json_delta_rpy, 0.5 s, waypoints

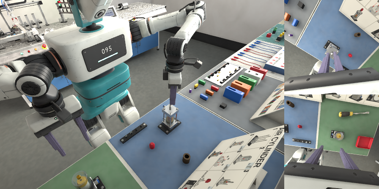R 304 -288 233, 0 0 -100, -8 -100 0, 71. L 387 140 180, 0 0 -100, 62 -79 0, 17. Base. Camera 696 -318 684, -57 51 -65, 71 70 -7

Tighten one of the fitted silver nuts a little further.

{"right": {"position": {"x": -0.2, "y": -0.3, "z": 0.1}}, "left": {"position": {"x": -24.8, "y": -21.0, "z": -2.6}, "rotation": {"roll": 0.0, "pitch": 0.3, "yaw": 48.0}}, "base": {"forward": -0.1, "left": 0.0, "turn_left": 0.0}}
